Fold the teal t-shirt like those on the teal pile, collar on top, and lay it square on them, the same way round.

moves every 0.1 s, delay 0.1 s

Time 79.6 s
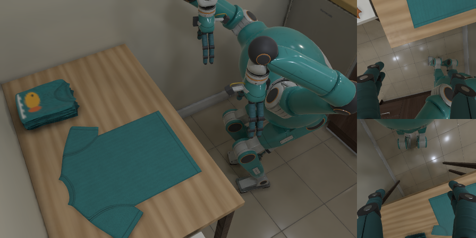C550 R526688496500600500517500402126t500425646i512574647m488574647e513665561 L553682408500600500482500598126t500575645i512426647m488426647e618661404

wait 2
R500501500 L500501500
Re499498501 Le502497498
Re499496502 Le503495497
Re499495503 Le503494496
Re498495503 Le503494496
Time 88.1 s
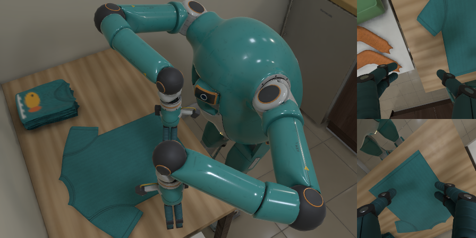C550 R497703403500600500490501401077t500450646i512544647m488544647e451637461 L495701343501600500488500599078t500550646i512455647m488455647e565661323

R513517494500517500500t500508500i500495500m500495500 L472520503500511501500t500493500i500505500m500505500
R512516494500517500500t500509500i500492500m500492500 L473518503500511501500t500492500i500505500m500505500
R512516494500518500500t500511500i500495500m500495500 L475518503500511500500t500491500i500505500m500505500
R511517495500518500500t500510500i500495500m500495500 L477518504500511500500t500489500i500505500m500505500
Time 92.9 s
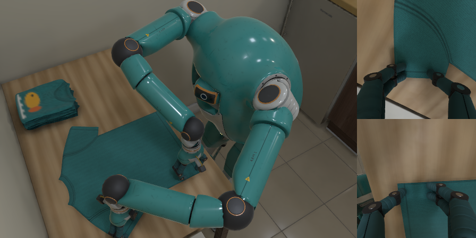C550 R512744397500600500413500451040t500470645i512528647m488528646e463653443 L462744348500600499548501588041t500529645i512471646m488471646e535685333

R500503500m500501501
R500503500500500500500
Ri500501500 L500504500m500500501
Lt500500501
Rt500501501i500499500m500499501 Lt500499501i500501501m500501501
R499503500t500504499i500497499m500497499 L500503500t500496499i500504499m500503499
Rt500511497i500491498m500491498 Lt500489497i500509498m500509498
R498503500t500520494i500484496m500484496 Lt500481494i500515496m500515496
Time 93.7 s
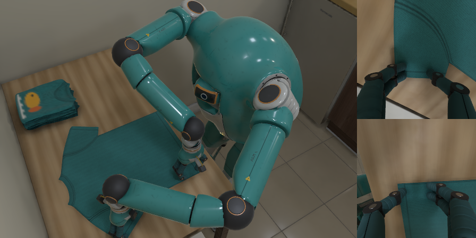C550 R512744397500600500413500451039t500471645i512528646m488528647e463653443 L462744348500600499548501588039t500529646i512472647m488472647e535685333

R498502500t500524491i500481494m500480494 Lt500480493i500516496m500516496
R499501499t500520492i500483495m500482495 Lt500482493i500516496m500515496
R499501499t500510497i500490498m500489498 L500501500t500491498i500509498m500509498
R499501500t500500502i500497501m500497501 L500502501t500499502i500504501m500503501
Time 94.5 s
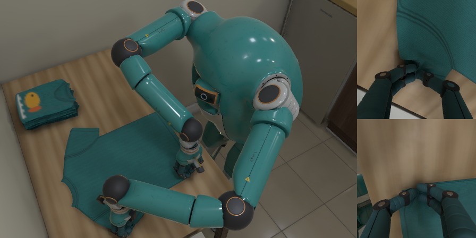C550 R510745396500600500413500451000t500492641i512508643m488508643e463654443 L462745348500600499548501588000t500507641i512492643m488491643e535685333

R498503499t500492505i500506504m500507504 Lt500507504i500494503m500495503
Rt500496503i500503502m500505503 L499505500t500503502i500497502m500497502
R498504500t500501500i500499500m500500501 L500505500t500497500i500502500m500502500
R497504500t500508497i500493498m500494499 L500504500t500489496i500508498m500508498
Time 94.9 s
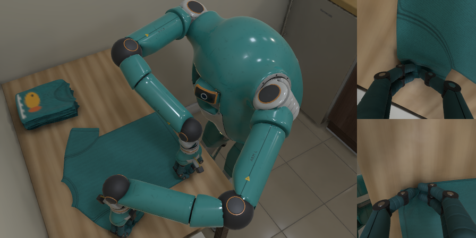C550 R510745396500600500413500451004t500489643i512511645m488510644e462654444 L461745348500600499548501588005t500511643i512489644m488489645e535685333

R497503500t500512495i500490496m500491497 Lt500482491i500514494m500514494
R497502500t500518491i500485494m500486494 L500503501t500482490i500515494m500515494
R498502500t500518491i500486494m500487494 Lt500484491i500514494m500513494
Rt500518490i500486494m500486494 Lt500484491i500514494
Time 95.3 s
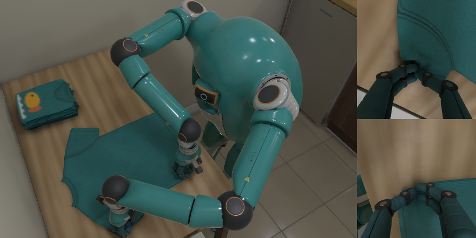C550 R509745396500600500413500451000t500494642i512507644m488506644e462654444 L461745348500600499548501588000t500505641i512493643m488495643e535685333

R498502500t500518490i500486493 L500503500t500484491i500515494m500511495
R498503500i500485493 Lt500484491
R498503500 L500504500
Lt500483490
Rm500485493 Li500515493
Rt500519489 Lm500509496
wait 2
R498501501498500499500 L499499502499501499500
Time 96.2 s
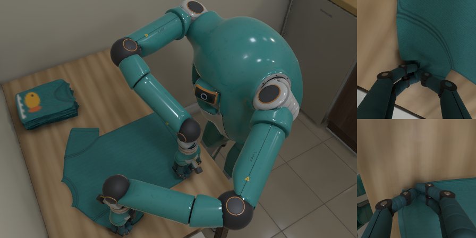C550 R509745396500600500413500451000t500494642i512506644m488506644e462654444 L461745348500600499548501588000t500504642i512494644m488500642e535685333

R498499501497500498500 L498495503498503498500
R497498502496500498500 L497490504497504497500t500483490i500516493
R498496503495500498500 L497487505496505497500m500508496
R498494504494500497500 L497486507496506498500t500484491i500515493m500509496
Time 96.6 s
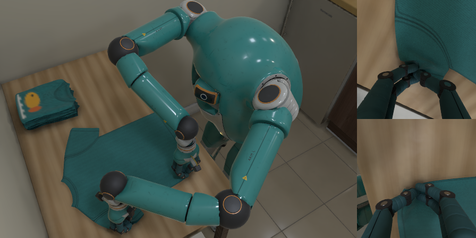C550 R508744396502600496413500451000t500495642i512506644m488506644e459654446 L461743349502600497551502586000t500502641i512496643m488500642e532684334

R498494504493500496500 L496486508496506497500
R497494504492500495500 L494484509495506496500
R497494505492500495500 L493484510494507496500t500484490i500516492m500510495
R497494507492500495500 L493486512494508496500
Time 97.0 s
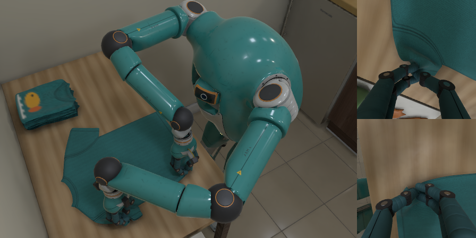C550 R508742398508599486413500451000t500495642i512506644m488506644e454652452 L459736352506599490559505581000t500501641i512496644m488500642e527680336

R497494508492500495500 L492486514494508496500e481486511
R496495508491500495500 L491487516493509495500t500484490m500511495e479481513
R495495508490500494500e482502525 L490488519493510495500t500484490i500516492e477479516
R494495510489500493500e481505529 L488490521492510495500e476477520
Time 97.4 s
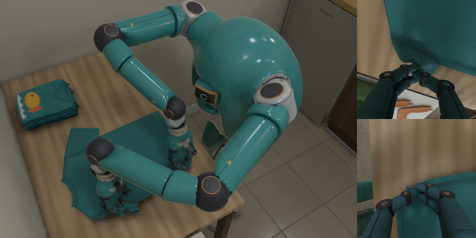C550 R506739400515595473413499451000t500495642i512506644m488506644e446652461 L456730358510597479569509572000t500501641i512496644m488500642e519674341

R494495512489500493500e481509533 L487490522492510495500t500484490m500511494e475476524
R494496513488500493500e481514535 L486491525492511495500i500516491e474479528
R493497512488500494500 L485493526492511495500e475482530
R493499512489500494500 L486497525492511495500e476488531
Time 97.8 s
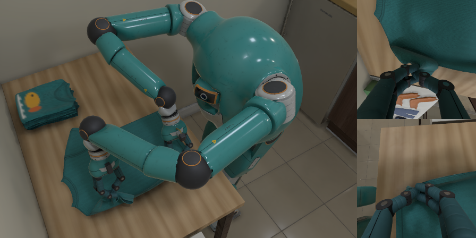C550 R504736405524587457413500451000t500495642i512506644m488506644e438655475 L450725368512593466580511559000t500500641i512497645m488501643e508664352

R494500511489500493500 L487498523492511495500t500483490e479490532
R495502511489500493500 L488503522492510495500e480493533
R495502510489500494500 L488505522492510496500e482497533
R495504509490500494500 L489508521492510496500t500483489i500517491m500512494
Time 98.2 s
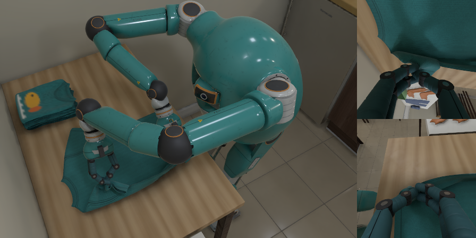C550 R501736409532576443413500451000t500495642i512505644m488506644e433665491 L444724378513587452589511544000t500500641i512497645m488501643e498659366

R495503508490500495500 L489507519493509496500
R496504508491500495500 L491509517494508496500m500513494
R497503507492500495500 L492508514494508497500
R497504505493500495500 L493507512495507497500
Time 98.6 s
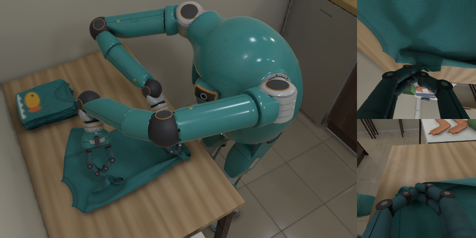C550 R500737413537564433413500451000t500495642i512505644m488506644e432675506 L440728386511580442595509530000t500498641i512502642m488501643e493662379

R498503504493500496500 L494506510495506497500t500484490
R501499499502500501500 L502498497501499501500
Li500512494m500513493
hold
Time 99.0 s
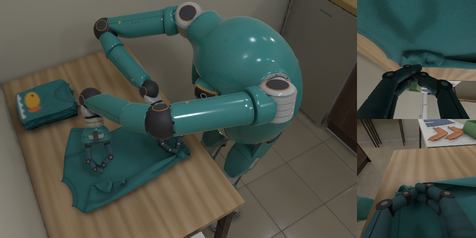C550 R499738415540559430413500451000t500495642i512505644m488506644e432679511 L438729389509577437597508524000t500498641i512502642m488501643e491663383

Lt500484489
hold
Lt500483489i500512493
hold
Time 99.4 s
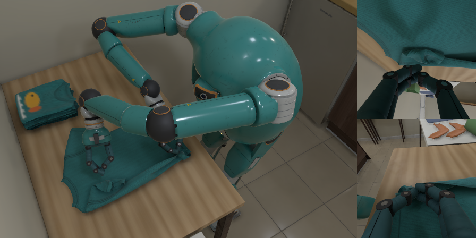C550 R499737414539561431413500451000t500495642i512505644m488506644e432678510 L439729388509578438596508525000t500498641i512503643m488501643e492662382

hold
L501500499503499501500
L502500498506499502500t500487492i500509495m500510495
L503500496508499502500t500501499i500497500m500499500
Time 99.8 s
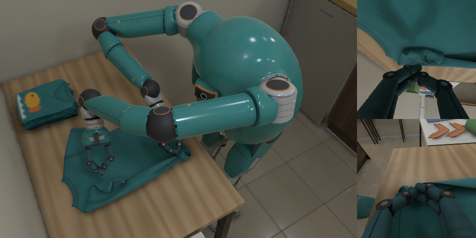C550 R499737414539561431413500451000t500495642i512505644m488506644e432678510 L439729388509579440596509526000t500498641i512503643m488501643e492662381

L504500496510499503500t500509503i500491503m500492503
L505500495512498503500t500520504i500483503m500482503
L505501495513498503500t500511504i500489503m500491503
L505502495514498504500t500519504i500482503m500484503
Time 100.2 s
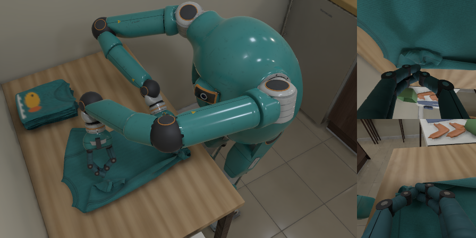C550 R499737414539561431413500451000t500495642i512505644m488506644e432678510 L440729386507588452595508529000t500501641i512500643m488497644e495661372

L505502495515498504500t500507502i500492502m500495501
L505503494516498504500t500512500i500488501m500489500
L504503495517497505500t500503500i500496500m500497500
L504503495518497505500t500510500i500489500m500489500
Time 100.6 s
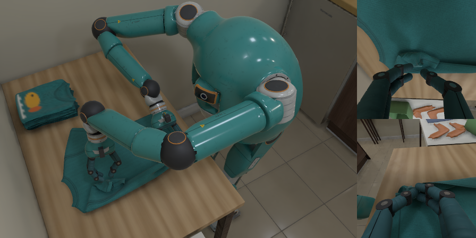C550 R499737414539561431413500451000t500495642i512505644m488506644e432678510 L442730384502596473594507534016t500517646i512484647m488484647e502662359

L504504496518498505500t500503500i500496500m500496500
L503505496518498505500t500510500i500490500m500490500
L502505497517497505500
L501506498512498504500
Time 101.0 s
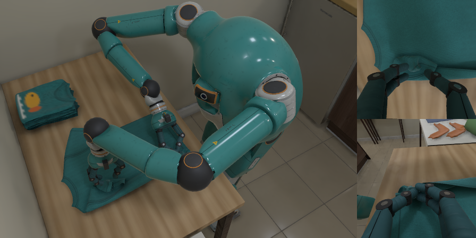C550 R499737414539561431413500451000t500495642i512505644m488506644e432678510 L444732383495600500592504539032t500525646i512476647m488476647e512666348

L501507500507499502500
L500509501504500501500
L500510500503500501500
L501511499503500501500
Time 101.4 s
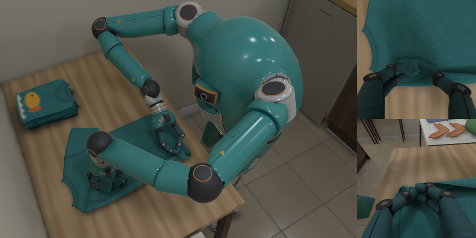C550 R499737414539561431413500451000t500495642i512505644m488506644e432678510 L444735383491599513591503541043t500531646i512470647m488470647e516670344

L500510499
L500510500502499500500
L500509501502499500500
L500508500502500501500
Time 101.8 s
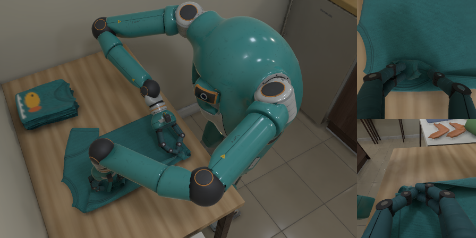C550 R499737414539561431413500451000t500495642i512505644m488506644e432678510 L444739383491598516591502542044t500531646i512470647m488470647e517673343

L500507500
hold
hold
L500500500
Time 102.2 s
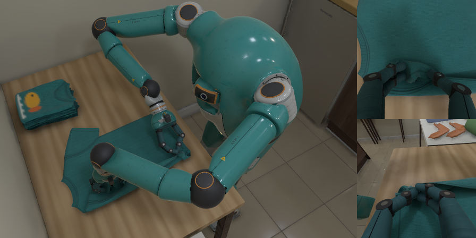C550 R499737414539561431413500451000t500495642i512505644m488506644e432678510 L444742383490598518591502542044t500531646i512470647m488470647e518675343

hold
Lt500497500i500503500m500503500
Lt500494499i500504499m500505499
Lt500488497i500509498m500509498
Lt500485495i500512497m500512497
Lt500487497m500510498
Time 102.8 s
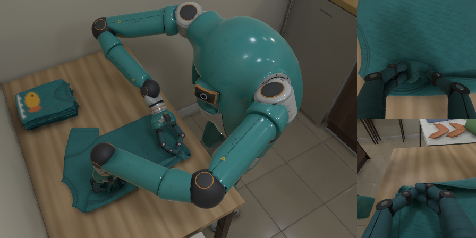C550 R499737414539561431413500451000t500495642i512505644m488506644e432678510 L444742383490598518591502542034t500526645i512474646m488475646e518675343

L500500499i500508499m500507499
Lt500495500i500505500m500506500
Lt500498500
L501500499i500503500
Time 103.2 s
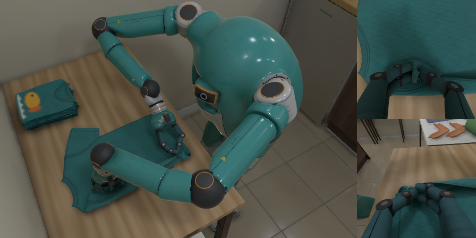C550 R499737414539561431413500451000t500495642i512505644m488506644e432678510 L444742383490598518591502542011t500513642i512485644m488485644e518675343

Lt500500501
Lt500502502i500500501m500499501
Lt500501502i500500501m500500501
Lt500495499i500504499m500504499
L500500499t500491497i500507498m500507498
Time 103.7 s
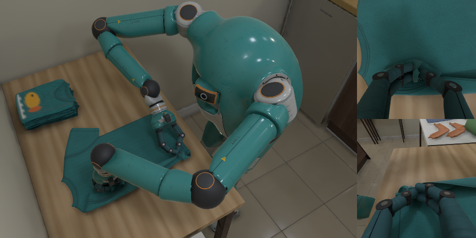C550 R499737414539561431413500451000t500495642i512505644m488506644e432678510 L444742383490598518591502542010t500513643i512486645m488487645e518675342

Lt500490497i500508498m500508498
Lt500493497i500507498m500507498
Lt500493498
L501500499t500493497i500506498m500507498
hold
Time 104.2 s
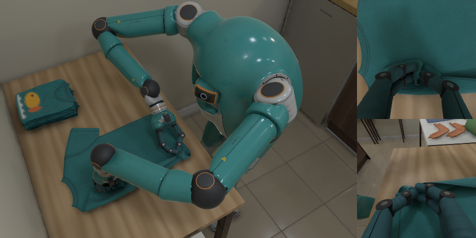C550 R499737414539561431413500451000t500495642i512505644m488506644e432678510 L444742383490598518591502542000t500508642i512491644m488491644e518675342

Lt500492497m500508498
Li500506498
hold
Lt500492496i500507498
Lm500509496
Lt500491496
Li500507498
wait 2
R500500500499500500500 L500498500498500499500
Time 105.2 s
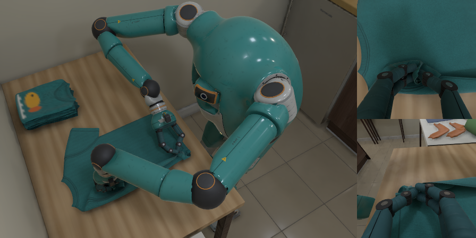C550 R499737414539561431413500451000t500495642i512505644m488506644e432678510 L445742382490598518591502542000t500507643i512493645m488492645e519675342

R500500501 L499495501495501498500i500507497
R499501502498500499500 L498492503492502498500
R499501502497500498500 L498492504491502498500
R499501502497500498500 L497491505489503497500
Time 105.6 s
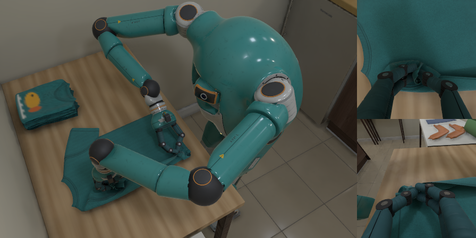C550 R499738414540559430413500451000t500495642i512505644m488506644e432679511 L444740383492599511591503540000t500507643i512493645m488492645e516673344

R499502502498500499500 L496490505488503496500
R499502502497500498500 L496491507487503496500
R499502502497500498500 L496492508486503496500
R499502502497500498500i500485493 L495494508485503496500
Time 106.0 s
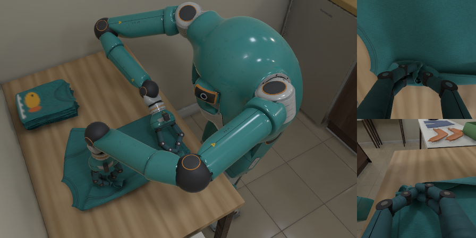C550 R499738415541555427413500451000t500495642i512505644m488506644e433682515 L443736385497600494593505535000t500507643i512493645m488492645e509668351

R499502502496500498500 L495496509484504496500
R499502502496500498500 L494499510484504495500
R499502502496500498500 L493500512483504495500
R499502503496500498500 L492502513483504495500
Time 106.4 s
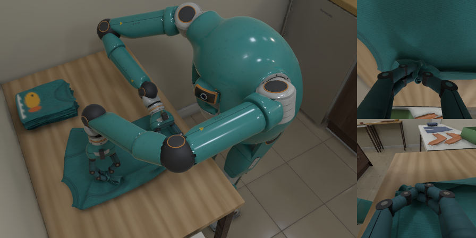C550 R498739416543550425413500451000t500495642i512505644m488506644e434685519 L441734388502596471596506529000t500507643i512493645m488492645e500665363

R499502503496500498500 L492502513483504496500
R499502502496500498500 L492502512483504496500
R499502502496500498500 L492501512483504496500
R499502503497500498500 L493502510485504496500
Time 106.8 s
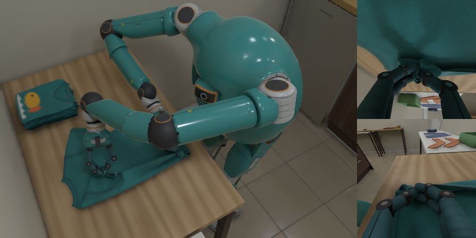C550 R498740417544544422413500451000t500495642i512505644m488506644e436689523 L438735393506585448597506522000t500507643i512493645m488492645e492665381

R499501502497500498500 L494503509488504496500
R499502501497500498500 L496505508489503497500
R499502501497500498500 L496508507490502498500
R499501502497500499500 L496509505492502498500
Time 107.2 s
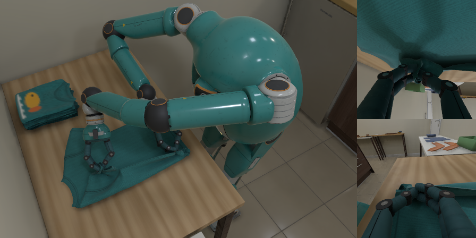C550 R498740418546539420413500451000t500495642i512505644m488506644e437692526 L435736396508572431599504515000t500507643i512494645m488492645e489670397

R499501502498501499500 L497508505493502498500
R500501501498501499500 L498507505493502499500
R500501501498500499500 L498506504495502499500
L499503502497501499500
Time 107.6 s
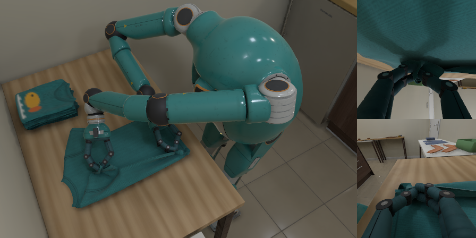C550 R497741418545535418413500451000t500495642i512505644m488506644e439694529 L434739398508564423599503513000t500507643i512494645m488492645e489676407

L499501500
hold
hold
R501499498 L503494496
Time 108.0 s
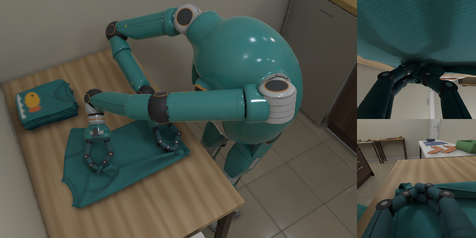C550 R497741418546534418413500451000t500495642i512505644m488506644e439695529 L433740399508562422599503512000t500507643i512494645m488492645e490678410

R502498497 L506487491
R502497496 L507484488
R502497497 L508486488
R503497497 L509486488e500477481
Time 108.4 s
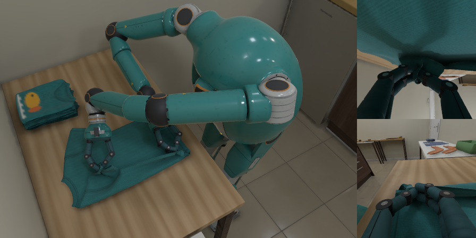C550 R498740417546534418413500451000t500495642i512505644m488506644e439695528 L435735396507562422599503511000t500507643i512494645m488492645e489672403

R503497497 L509487487500500500500e500473484
R502498497 L509488485e501475484
R502498498 L510490484e503480482
R502498498 L510490482e504479482
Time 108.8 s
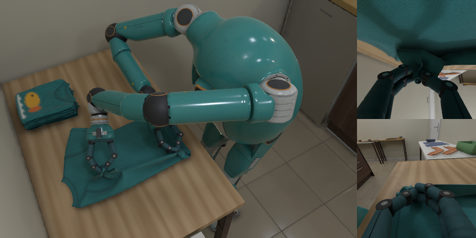C550 R499739416546534418413500451000t500495642i512505644m488506644e439696527 L439730390507562421599503511000t500507643i512494645m488492645e489662395

R502499498 L511492480e505479484
L511494481e505484485
R500499499 L508495486
L504501494
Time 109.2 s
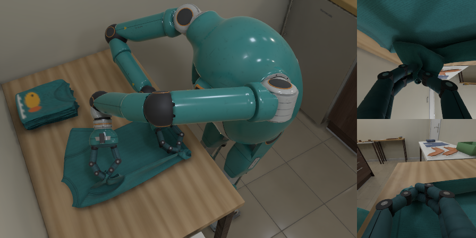C550 R500738415546534418413500451000t500495642i512505644m488506644e439696526 L444726382507562421599503511000t500507643i512494645m488492645e491653388

L498502503
R500501500 L493505511
R500502501 L491509516
R500502502 L491511517
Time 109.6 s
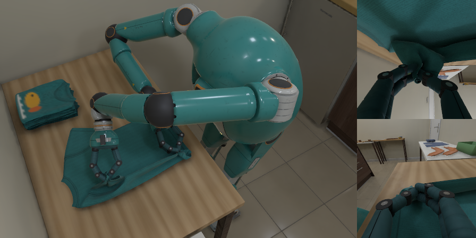C550 R500738415546534418413500451000t500495642i512505644m488506644e439696526 L443727382507562422599503511000t500507643i512494645m488492645e491654388

R499502502 L491512516
R500502502 L492512513
R500503502 L493513511
R500503502 L493513510
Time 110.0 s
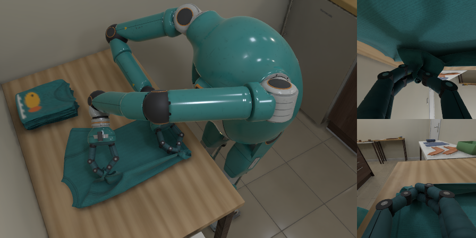C550 R500739416546534418413500451000t500495642i512505644m488506644e439696527 L440732389507562422599503512000t500507643i512494645m488492645e489661396

R499503503 L494514510
R499503503 L495514510
R500503503 L495513509
R500502502 L497508505
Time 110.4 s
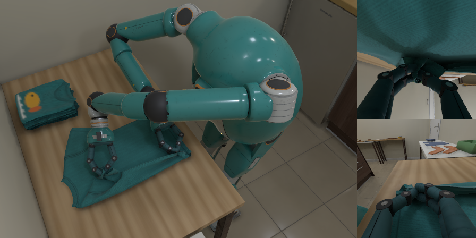C550 R499741417546534418413500451000t500495642i512505644m488506644e440697528 L437738393507562422599503512000t500507643i512494645m488492645e489668403

hold
hold
hold
hold
R501500500 Lt500491496m500509497
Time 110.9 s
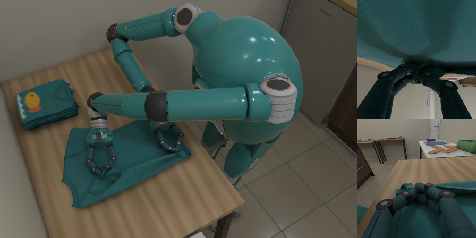C550 R499741417546534418413500451000t500495642i512505644m488506644e440697528 L436740395507562422599503511000t500507643i512494645m488492645e489670405

R502500500t500512494i500491496m500490496 Lt500495498i500503499m500505498
R502500501t500497500i500504500m500503500 Lt500505501i500495501m500497500
R502500501t500490503i500509502m500508502 Lt500508502i500492502m500494501
R501500501t500480503i500518502m500517502 L499500501t500516502i500485501m500487501
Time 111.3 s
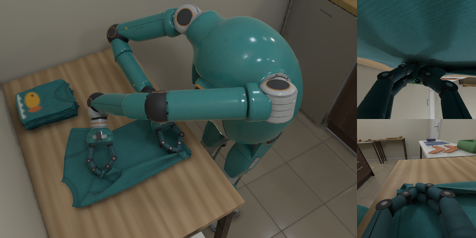C550 R500741418546534418413500451000t500494642i512507645m488507645e440697528 L436740395507562422599503511001t500509644i512492645m488491645e489670405

R501499501t500489503i500510502m500509502 Lt500508502i500493501m500493501
R500500502t500488501i500512501m500512501 Lt500511501i500489501m500489501
R500500502t500497500i500504500m500504500 L500500501t500504500i500496500m500496500
R500500503t500493500i500507500m500508500 L499500502t500507500i500493500m500493500
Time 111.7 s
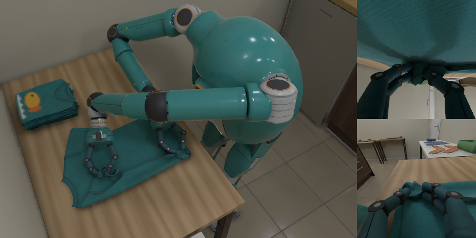C550 R500741418546534418413500451026t500478645i512521647m488521647e440698529 L436740395507562422599503511025t500522646i512480647m488480647e489671406

R499499504m500505500 L498499504t500503500i500497500m500497500
R497499506 L498497507t500504500i500495500m500496500
R496498508t500498500i500503500m500502500 L497495510m500497500
R496496510 L497494512t500502500
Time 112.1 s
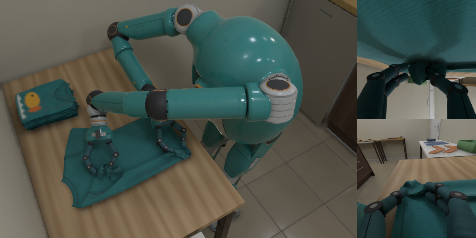C550 R499741420546534418413500451036t500473645i512526647m488526647e440696531 L435739397507562422599503511034t500527646i512475647m488475647e489671408

R495495511501500500500t500499500m500501500 L497493512501499500500t500502500i500498500m500498500
R494495511503500501500 L498492510503498501500
R493494511506500503500t500499500m500501500 L498491507506498502500
R492491512508500505500 L499489504509497503500
